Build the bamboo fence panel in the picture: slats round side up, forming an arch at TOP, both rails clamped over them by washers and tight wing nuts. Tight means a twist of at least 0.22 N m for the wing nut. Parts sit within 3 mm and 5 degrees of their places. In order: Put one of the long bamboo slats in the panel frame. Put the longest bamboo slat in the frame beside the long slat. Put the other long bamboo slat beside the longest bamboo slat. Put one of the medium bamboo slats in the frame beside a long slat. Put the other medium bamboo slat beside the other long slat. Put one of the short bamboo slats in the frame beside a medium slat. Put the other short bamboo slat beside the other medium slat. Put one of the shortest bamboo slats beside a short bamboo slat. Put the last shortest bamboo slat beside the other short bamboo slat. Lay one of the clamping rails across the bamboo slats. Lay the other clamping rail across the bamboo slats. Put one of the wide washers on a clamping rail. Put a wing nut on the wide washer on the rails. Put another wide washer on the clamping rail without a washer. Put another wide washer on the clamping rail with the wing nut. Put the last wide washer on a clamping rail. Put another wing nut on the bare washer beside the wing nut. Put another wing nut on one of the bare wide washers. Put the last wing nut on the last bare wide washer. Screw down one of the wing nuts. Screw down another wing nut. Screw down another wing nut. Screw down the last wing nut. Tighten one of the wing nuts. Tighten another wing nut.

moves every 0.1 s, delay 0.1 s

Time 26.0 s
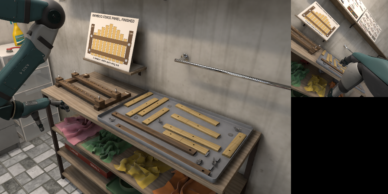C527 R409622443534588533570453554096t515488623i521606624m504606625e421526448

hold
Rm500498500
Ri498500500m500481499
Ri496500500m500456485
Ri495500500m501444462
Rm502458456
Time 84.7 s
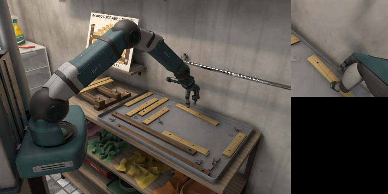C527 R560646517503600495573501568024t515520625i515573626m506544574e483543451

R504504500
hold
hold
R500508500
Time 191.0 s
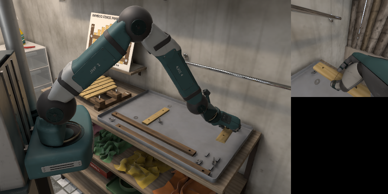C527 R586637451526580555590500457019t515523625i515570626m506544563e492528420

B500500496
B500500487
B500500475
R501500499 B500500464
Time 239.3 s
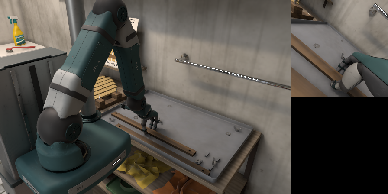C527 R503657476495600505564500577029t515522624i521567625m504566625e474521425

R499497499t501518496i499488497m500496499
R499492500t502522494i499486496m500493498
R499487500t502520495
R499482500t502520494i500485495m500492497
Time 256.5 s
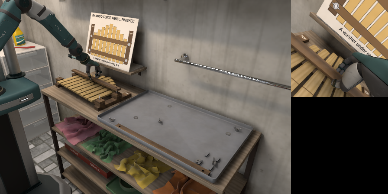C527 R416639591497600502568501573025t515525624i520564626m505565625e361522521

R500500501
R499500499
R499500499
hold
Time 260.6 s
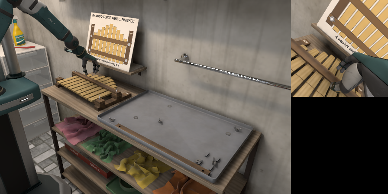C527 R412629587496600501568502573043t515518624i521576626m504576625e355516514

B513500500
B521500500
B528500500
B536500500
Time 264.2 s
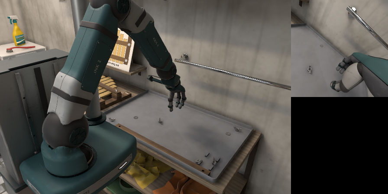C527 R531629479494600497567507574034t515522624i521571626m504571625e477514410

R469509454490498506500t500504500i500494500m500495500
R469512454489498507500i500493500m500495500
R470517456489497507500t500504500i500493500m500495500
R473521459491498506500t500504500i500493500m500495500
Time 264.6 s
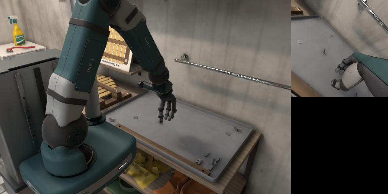C527 R518633460486598483564522574024t515526624i521563626m504566625e472509403

R478526466493498505500t500504500i500494499m500495500
R484528475494499504500t500505500m500495500
R491526485496499503500t500505500m500495500
R495521492t500505500m500495500
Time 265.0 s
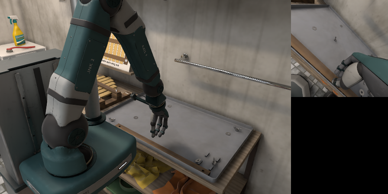C527 R510643448481595474561532573014t515530624i521557625m504560625e473509403

R498512497t500505500m500497500
Rt500505500
Rt500504498i499497499m500498499
Rt500501500i500501500m500499500
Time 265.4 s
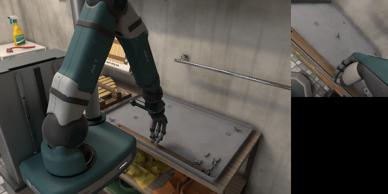C527 R509648445480594472560534573005t515537624i521556625m504556625e476512406

R500501500t500504499i500498500m500498500
R501507500t500508498i500496499m500498499
R502513500t501511497i499494498m500497499
R502514500t500497501i500502501m500502500
R500511500t500495502
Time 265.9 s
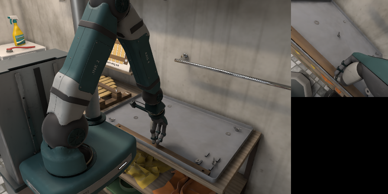C527 R509651445480594472560534572000t515543623i521553624m504553624e478513408

R500507500500500500500
R500505500t500496501
R501504501t500496501
R503503503t500496501
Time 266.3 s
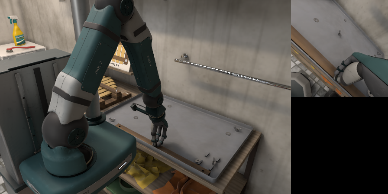C527 R510654446480594472560534572000t515540624i521553625m504556625e480515410

R505503506t500496501i500505501m500501501
R506502507t500498501i500507502
R506502507t500501500m500503502
R506502507i501508503
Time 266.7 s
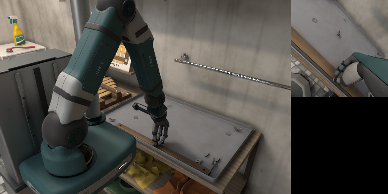C527 R512654448480594472560534572001t515536625i521552624m504554624e481516411

R507502507i501509503m500504502
R507501507i501510503m500505502
R504500505i501511504
R502497502i501511504m500505503
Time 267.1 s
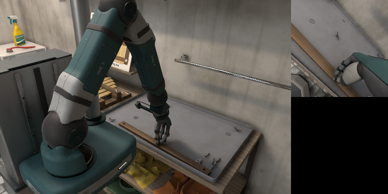C527 R514654451480594472560534572000t515538625i521552624m504554624e482517412

R500494500i501511503m500504502
R500492500501501499500t500495500i500515502m500506501
R499489499508500492500t500484500i500524499m500513499
R499488499516500485500i499512499
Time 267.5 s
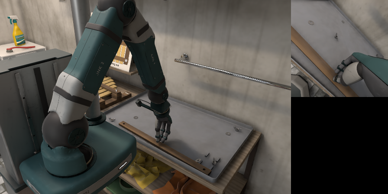C527 R514652452480594473560534572010t515537625i522563627m504560627e481516411

R497491498518500483500i500503498m500509499
R498496499515500486500i500495499
R499500499509500492500
hold
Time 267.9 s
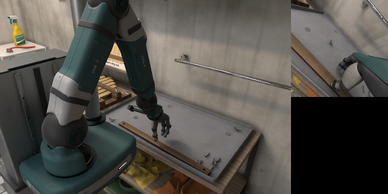C527 R515649452500600494564504577035t515522625i521574626m504572626e477513407

hold
R500500500
hold
hold
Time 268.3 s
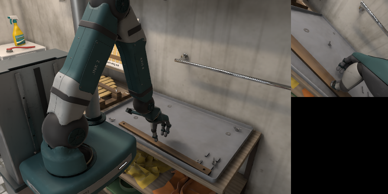C527 R515649452503600497564500577035t515522625i521572626m504572626e477513407

hold
hold
R501501500
hold
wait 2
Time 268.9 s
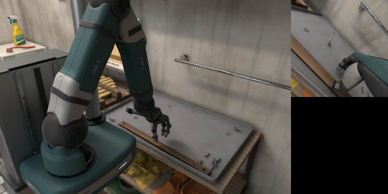C527 R515649452503600497564500577035t515522625i521572626m504572626e478513408

R496499496501502501500t500506500i500495500m500494500
R494499492502504501500
R495500493502503501500t500506500i500494500m500494500
Rt500505500i500494500m500494500
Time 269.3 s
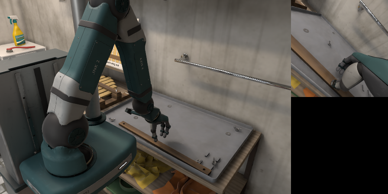C527 R514649451502600498566500575028t515526625i521568626m504568626e477513407

Rt500505500i500494500m500494500
Rt500505500i500494500m500494500
Rt500505500i500494500m500494500
Rt500505500i500494500m500495500
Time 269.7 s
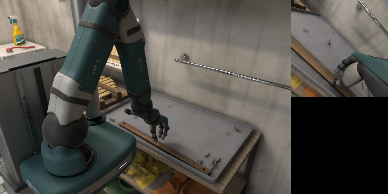C527 R513649450501600499567500574015t515531625i521562626m504561626e477513407

Ri500498500m500499500
R500501500t500507498i500495498m500497498
R500507500t500503499i500497499m500498499
R501513500t500501500i500499500m500499500
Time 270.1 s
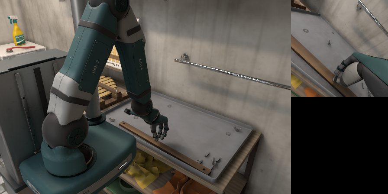C527 R513649450501600499567500574005t516537624i521556625m504557625e477513407

R501515500
R500512500
R500508500
R500506500i500501500
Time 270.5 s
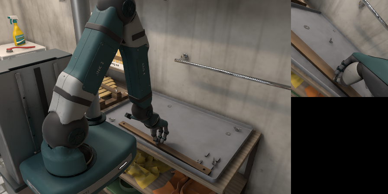C527 R513654450501600499567500574003t515538624i521555625m504556625e481516411

R502506501
R503506503
R504506504
R505506504
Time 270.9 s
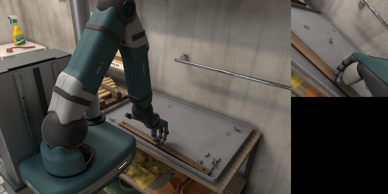C527 R514654451501600499567500574005t515536625i521556625m504556625e481516411

R504504503
R503501501t501506499
R502497501t501507498
R500492500t501500499i500506500m500506500
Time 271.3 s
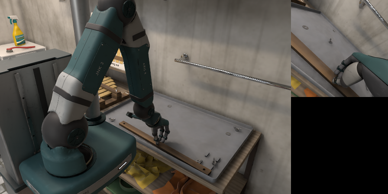C527 R515654452501600498567501574007t515534625i521556625m504556625e481516411

R498487498t500485500i500516500m500513500
R497486497m500514500
R497491498t499488500m500511500
Rm500505500
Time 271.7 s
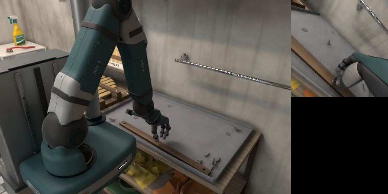C527 R514650451501600499567500574026t516527625i521568625m504567625e478513408

Rt500498500
hold
R500501500t500501500i500499500m500499500
R500507499500501501500t500501500
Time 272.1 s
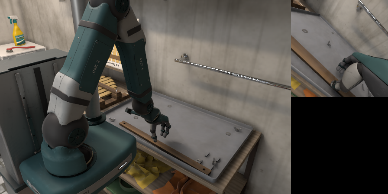C527 R514649451501600499567500574035t515522624i521572625m504572625e477513407

R500514499500502501500
R500517499
R499516499
R499511499
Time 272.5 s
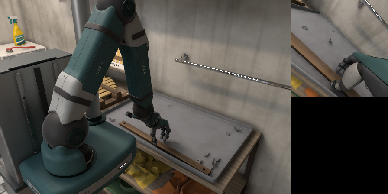C527 R514654451500600499568500573033t515523624i521571625m504571625e481516410

R500507500
R500504500
R500503500t500505500i500496500m500495500
hold
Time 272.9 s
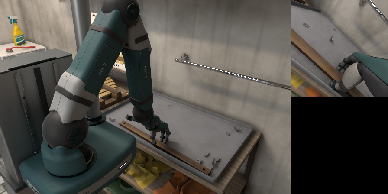C527 R514657451500600499568500573033t515523624i521571625m504571625e483518413

Ri500495500m500495500
R500501500t500501500i500495500m500499500
Ri500498500
R500499500t501510498i500496499m500497499
R500497499t501518495i499492497m500494498
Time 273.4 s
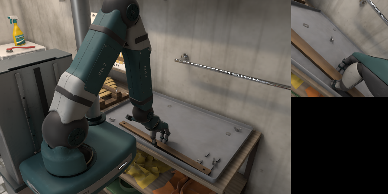C527 R514657451500600499568500573028t515524625i521566626m504567626e483518413

R500492500t502524493i499488496m500492497
R499487500t502522493i499487496
R499482500m501491497
R501476501
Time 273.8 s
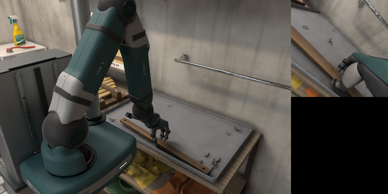C527 R514653451500600499568500573025t515527624i521567625m504567625e481516411

R506462505500501500500t501520494
R512450510
R519454516
R524468520500501500500
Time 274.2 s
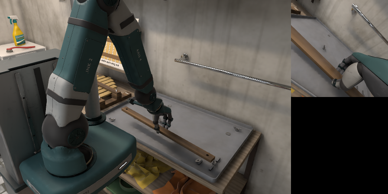C527 R516640453500600500569500573025t515527624i521566625m505567626e472508401

R524483521
R519492516
R511497508
hold
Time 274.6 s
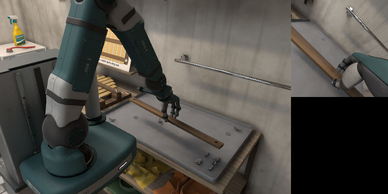C527 R525631461500600499569501572025t515527624i521566625m505567626e471508399

hold
hold
hold
hold
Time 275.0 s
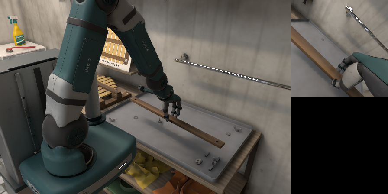C527 R526631461500600499569500572025t515527624i521566625m505567626e471508400

B497500500
B491500500
B484500500
B477500500
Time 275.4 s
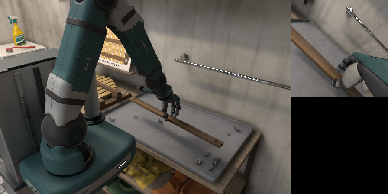C527 R524631463500600500569500572025t515527624i521566625m505567626e470508401

B470500500
B463500500
B457500500
B451500500
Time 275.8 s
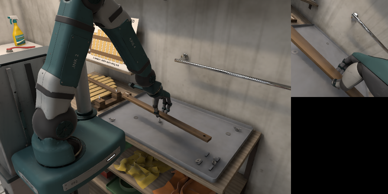C527 R514631471500600500569500572025t515527624i521566625m505567626e461508408

B446500500
B441500500
B437500500
B433500500
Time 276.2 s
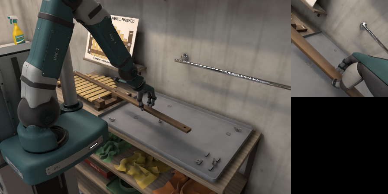C527 R497631486500600500569500572025t515527624i521566625m505567626e444508422

B430500500
B426500500
B425500500
R500499500 B424500500
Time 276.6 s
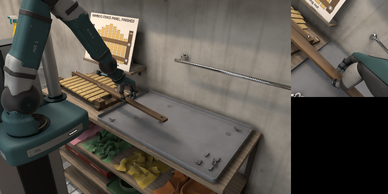C527 R474631504500600500569500572025t515527624i521566625m505567626e422508440

B423500500
B423500500
B423500500
B425500500
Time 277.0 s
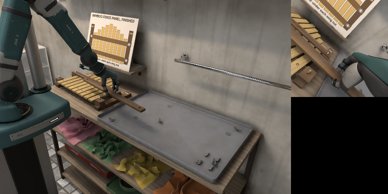C527 R449630525500600499569500572025t515527624i521566625m505567626e398508461

B427500500
B430500500
B433500500
B437500500
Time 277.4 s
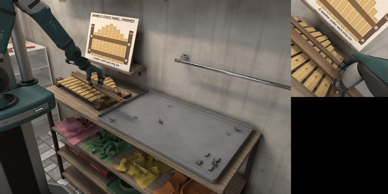C527 R427630544500600500569500572025t515527624i521566625m505567626e374508480

B441500500
B445500500
B451500500
B457500500
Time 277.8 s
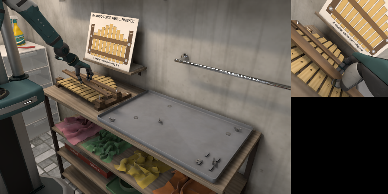C527 R408630559500600499569500572025t515527624i521566625m505567626e355508496

B463500500
B470500500
B477500500
B483500500
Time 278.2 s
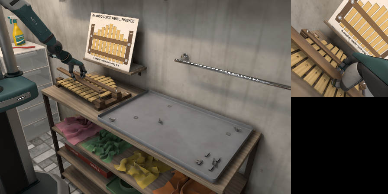C527 R398630568500600499569500572025t515527624i521566625m505567626e343508506

B490500500
hold
hold
hold
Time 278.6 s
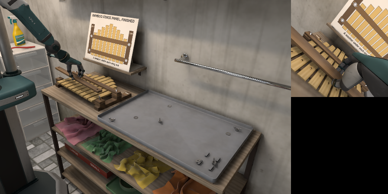C527 R394630571500600499569500572025t515527624i521566625m505567626e339508509

hold
R500502497499498499500
R501504494498497498500
R501508495
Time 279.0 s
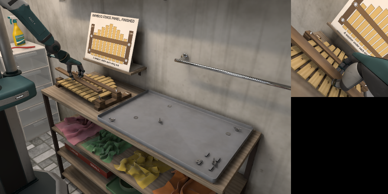C527 R394631570501600499568500573025t515527624i521566625m505567626e339508509

R500511498
R500511499
R500507499
R500503500
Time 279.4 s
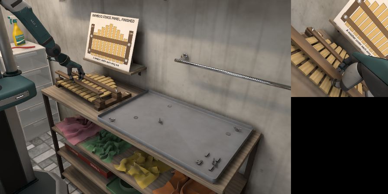C527 R395635569502600498568500574025t515527624i521566625m505567626e342509511

R500501500
hold
hold
hold
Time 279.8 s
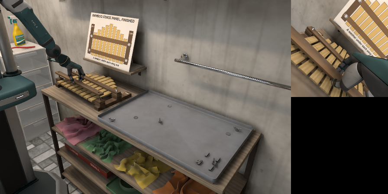C527 R395636569502600498568500574025t515527624i521566625m505567626e342510511

hold
R499499500
hold
hold
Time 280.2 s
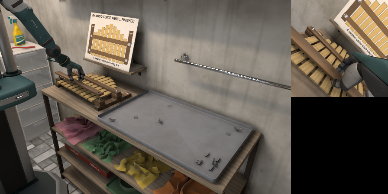C527 R395636569502600498567500574025t515527624i521566625m505567626e342510511

hold
R500501500
R501503499499500500500
R501503500
R500503500
R499502500
